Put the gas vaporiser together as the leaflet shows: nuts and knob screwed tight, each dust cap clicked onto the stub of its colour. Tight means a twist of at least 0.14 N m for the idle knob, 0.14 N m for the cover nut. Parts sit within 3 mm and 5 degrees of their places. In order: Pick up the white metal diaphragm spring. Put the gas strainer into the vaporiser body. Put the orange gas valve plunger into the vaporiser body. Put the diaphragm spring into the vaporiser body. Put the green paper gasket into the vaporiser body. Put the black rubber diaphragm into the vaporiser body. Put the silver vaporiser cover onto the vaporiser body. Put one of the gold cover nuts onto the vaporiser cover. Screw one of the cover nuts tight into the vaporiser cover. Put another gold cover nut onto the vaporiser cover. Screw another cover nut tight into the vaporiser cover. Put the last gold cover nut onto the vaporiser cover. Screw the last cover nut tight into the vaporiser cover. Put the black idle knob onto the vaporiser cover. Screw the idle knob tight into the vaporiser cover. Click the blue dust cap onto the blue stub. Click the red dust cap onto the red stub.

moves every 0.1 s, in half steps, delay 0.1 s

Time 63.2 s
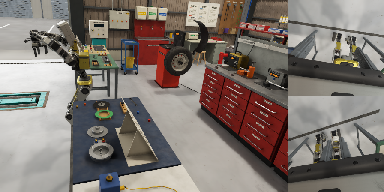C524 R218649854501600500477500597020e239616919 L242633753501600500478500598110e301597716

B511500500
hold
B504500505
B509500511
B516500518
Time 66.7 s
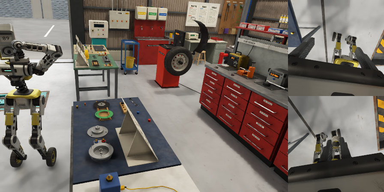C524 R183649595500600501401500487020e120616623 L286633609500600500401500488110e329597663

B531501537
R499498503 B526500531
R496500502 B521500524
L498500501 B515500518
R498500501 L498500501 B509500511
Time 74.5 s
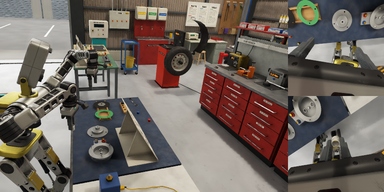C524 R416649473500600500496500400020e378616416 L420633579500600502496502400110e373597629

L505506529509496496500e480490501
L505504536511494495500e476488501
L504504543511492495500e472486503
L503504550513492494500e468486503
L502504557513492496500e463488503
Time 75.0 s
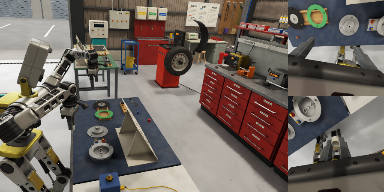C524 R416649473500600500496500400020e378616416 L421634587504599510501510401110e367594630

L498504564513492496500e459488503
L495504570515490495500e455488505
L488504575515488495500e451488505
L485504581513488496500e448492504
L480504586512488496500e445494505
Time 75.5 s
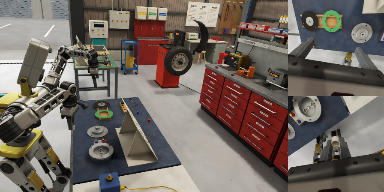C524 R416649473500600500496500400020e378616416 L421636605507597523511522403110e356590631

L473506589512486496500e443496506
L465510591511486499500e440500505
L458514590509486500500e440504505
L451516590506486499500e437508505
L446522588504488500500e436512505
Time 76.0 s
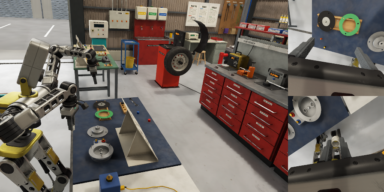C524 R416650473500600500496500400020e378616416 L413638629506594533523531408110e340590633

L441528583503488501500e438516506
L438534578501488502500e440520505
L435540571497490504500e442524505
L433546563495490503500e443528506
L433552554493492504500
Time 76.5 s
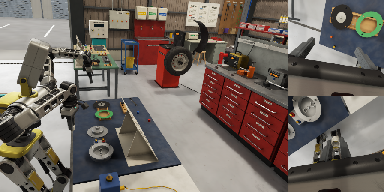C524 R416650473500600500496500400020e378616416 L397646651502594534532531411110e323596635

L435560544493494504500
L437564536490496503500
L442564527487496502500e455540505
L446566518487498502500e458544505
L453568508487500502500e462544505
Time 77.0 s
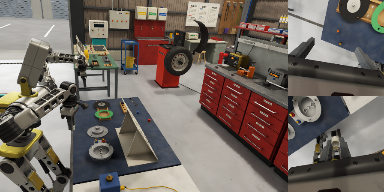C524 R416649473500600500496500400020e378616416 L379662662498597525537524410110e309605636

L458566501487500502500e468540503
L464564496487502500500e472540503
L469560491487504500500e474538502
L474556488487504500500e479534502
L479552486488504499500e483532502
